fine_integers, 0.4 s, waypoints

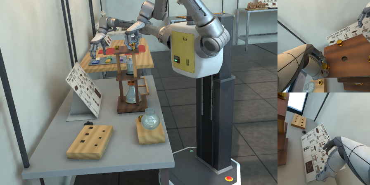R 440 -521 316, 0 0 -100, 92 39 0, 89, tips 10 -1 133, 26 104 135, 7 104 135, -11 44 71. L 343 -183 405, 0 0 -100, -100 4 0, 19, tips 16 -32 134, 25 -67 135, 6 -67 135, -11 -43 69. Base. Camera 1035 1279 727, -41 -84 -35, -89 46 -7
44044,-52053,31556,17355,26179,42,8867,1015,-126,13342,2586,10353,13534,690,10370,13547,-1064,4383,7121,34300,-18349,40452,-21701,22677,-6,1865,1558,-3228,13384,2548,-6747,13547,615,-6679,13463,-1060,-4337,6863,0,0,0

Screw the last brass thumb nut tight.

44164,-51964,31555,17358,26182,11,8886,1038,-128,13341,2627,10358,13529,684,10409,13540,-1066,4383,7131,34450,-18192,40262,-10866,29486,55,311,1555,-4418,13093,2445,-6018,13330,616,-6068,13264,-1059,-4341,6382,-6,-7,-4
